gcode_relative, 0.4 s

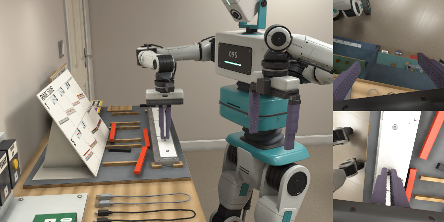R 410 -36 62, 0 0 -100, 93 -36 0, 8. L 310 400 180, 0 0 -100, 0 100 0, 128. Base. Camera 972 1128 531, -42 -86 -28, -90 44 -1

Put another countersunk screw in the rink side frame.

T1 G91 G1 X-0.6 Y0.0 Z-10.5 A0.0 B0.0 C0.0 S5.8
